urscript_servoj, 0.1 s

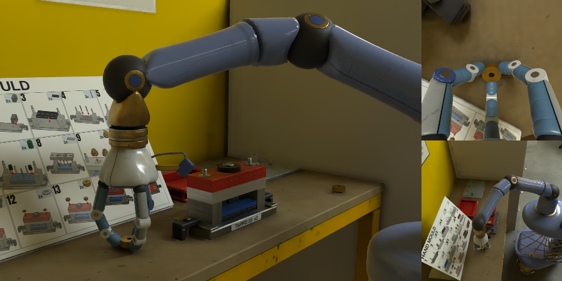R joints -17 60 57 70 -49 74 -38, 467 414 18, 1 1 -100, -33 94 0, 24, tips 0 -21 146, 18 10 147, -17 10 146. Torso joints 444. Base. Camera -137 834 295, 70 -70 -16, -71 -71 1
servoj([-0.3014, 1.0494, 0.9892, 1.2152, -0.8597, 1.2849, -0.6555])
rq_move(211)
set_thumb([0.000, -0.021, 0.146])
set_index([0.018, 0.010, 0.147])
set_middle([-0.017, 0.010, 0.146])
set_torso([0.444])
set_base([0.000, 0.000, 0.0000])

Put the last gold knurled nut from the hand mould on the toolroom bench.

servoj([-0.3006, 1.0486, 0.9899, 1.2160, -0.8596, 1.2847, -0.6566])
rq_move(239)
set_thumb([0.000, -0.013, 0.143])
set_index([0.007, 0.004, 0.142])
set_middle([-0.009, 0.005, 0.142])
